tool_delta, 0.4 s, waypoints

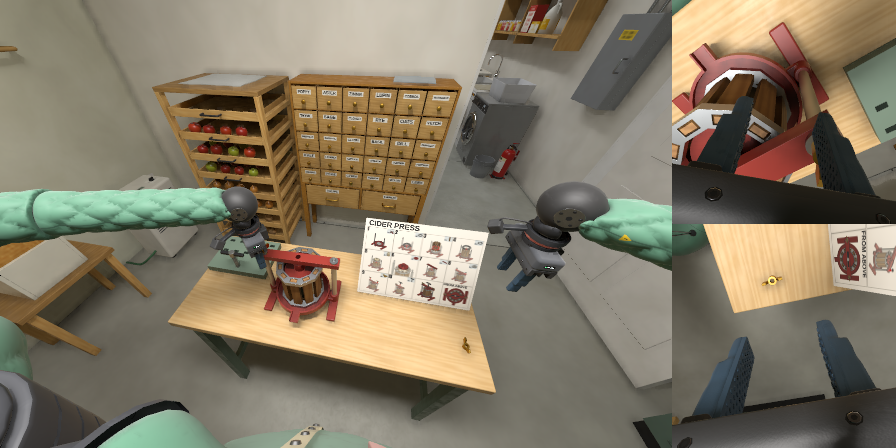R 412 450 315, 0 100 0, 17 0 99, 50. L -238 541 442, 0 100 0, -56 0 83, 48. Camera 803, 0 67 74, 100 0 0

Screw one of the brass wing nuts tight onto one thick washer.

R500502501 L481530501500500476501
